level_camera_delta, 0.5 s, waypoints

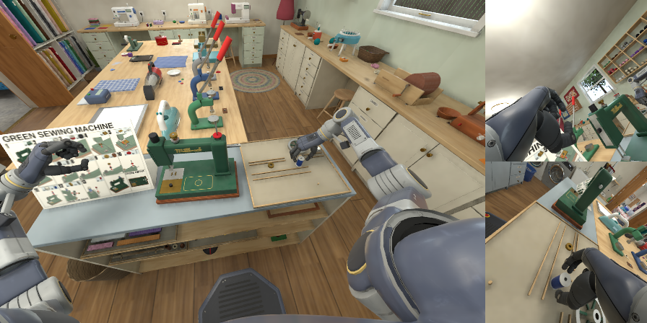R 275 569 496, 0 100 0, -100 0 -2, 42, tips 15 19 124, 24 76 125, 6 76 125, -10 40 66, -21 39 59. L -451 352 322, 68 41 61, -29 91 -29, 12, tips 17 -28 106, 17 -66 108, 6 -43 74, -10 -40 66, -21 -39 59. Base. Head -11 50. Camera 625, 0 77 64, 100 0 0

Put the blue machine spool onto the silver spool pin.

R500500500500500500494t500502500i500497500m500497500r500500500l500500500 L500500500t500500500i500500500m500499499r500500500l500500499 B500500500
